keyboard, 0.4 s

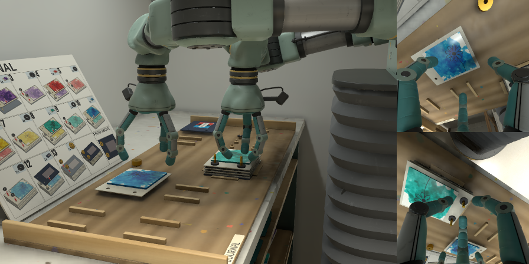R 95 258 899, 0 100 0, -31 0 -95, 41, tips 0 -29 147, 25 14 147, -25 15 147. L -96 251 866, -1 100 -2, 31 2 95, 100, tips 0 58 146, 50 -29 147, -50 -28 147. Base. Camera 325, 0 23 97, 100 0 0

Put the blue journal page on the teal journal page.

R> d18 r15 w62 L> a28 f6 s15 e2 z31 thumb 0 13 0 index 12 -7 0 middle -12 -7 0
